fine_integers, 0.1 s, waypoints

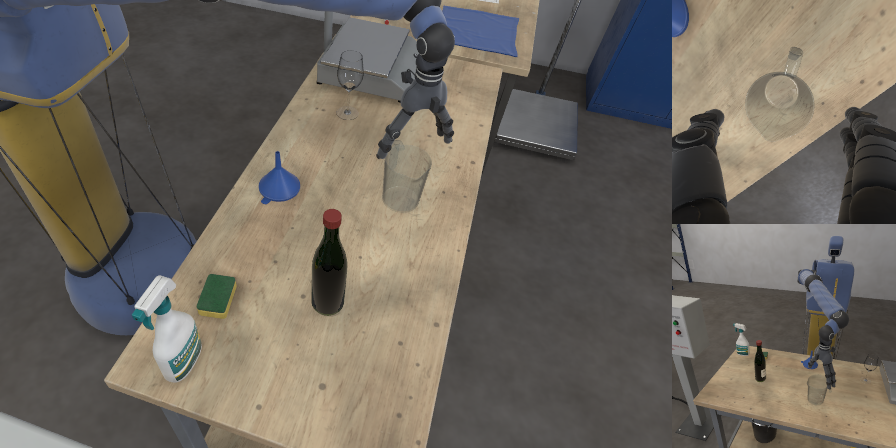R 1056 14 202, -1 0 -100, 72 70 0, 152, tips 0 -91 176, 15 91 178, -15 91 178. Camera 1145 -982 999, -18 64 -75, 95 31 4
105648,1413,20240,-12198,-28895,28,15230,0,-9139,17650,1517,9084,17821,-1517,9084,17821

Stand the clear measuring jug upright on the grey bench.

105632,1308,20178,-12178,-28899,-35,15230,0,-9186,17728,1517,9098,17836,-1517,9098,17836
